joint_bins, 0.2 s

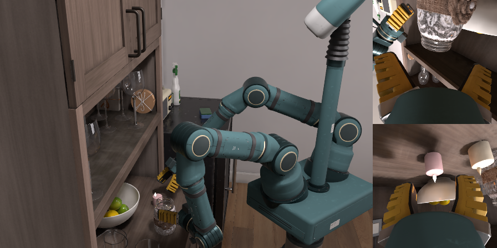R joints -56 78 -17 82 -87 -25 63, 454 374 84, 8 66 -74, -99 12 0, 60. L joints 84 43 -8 132 -90 -96 -15, 243 472 138, 100 0 0, -1 100 0, 87. Torso joints 181. Camera -748 1125 970, 75 -53 -40, -58 -82 0

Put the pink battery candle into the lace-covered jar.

128 140 128 113 125 129 136 173 122 130 133 127 137 132 127 254 128
